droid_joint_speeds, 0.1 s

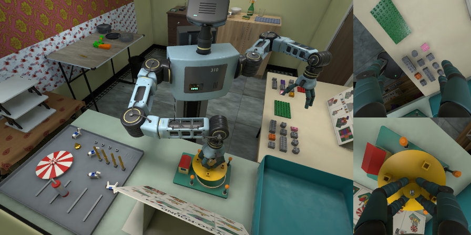R joints 75 24 -79 101 79 -97 -17, 428 -37 892, -1 0 -100, -4 100 0, 12, tips 19 -14 130, 19 15 130, -19 12 130, -19 -11 131. L joints 85 142 -76 131 -79 95 13, 169 506 976, 0 -1 -100, 92 39 0, 112, tips 19 66 131, 19 -66 131, -19 -66 131, -19 66 131. Torso joints 653. Base. Camera 838 -254 1575, -72 12 -69, 16 99 1

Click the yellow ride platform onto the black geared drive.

[-0.12, -0.02, -0.10, -0.04, -0.14, 0.13, -0.01, 1.00, 0.000, 0.000, 0.000, 0.000, 0.000, 0.000, 0.000, 0.000, 0.000, 0.000, 0.000, 0.000, 0.00, 0.00, 0.00, 0.00, 0.00, 0.00, 0.00, 0.00, 0.000, 0.000, 0.000, 0.000, 0.000, 0.000, 0.000, 0.000, 0.000, 0.000, 0.000, 0.000, 0.000, 0.000, 0.000, 0.00]
